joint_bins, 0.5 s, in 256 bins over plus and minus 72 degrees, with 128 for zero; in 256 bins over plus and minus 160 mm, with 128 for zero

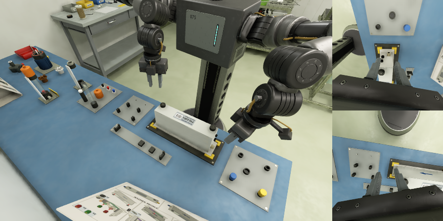R joints 118 0 -105 96 -72 25 156, 479 1 180, 1 0 -100, -52 86 0, 34. L joints 127 54 -129 103 -68 29 -136, 493 387 161, -2 -24 -97, 100 -7 0, 37. Torso joints 705. Base. Camera 854 445 623, -48 -49 -73, -68 73 -4

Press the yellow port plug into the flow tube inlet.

126 155 128 169 130 115 131 79 110 156 137 100 144 138 131 85 127 128 128 128
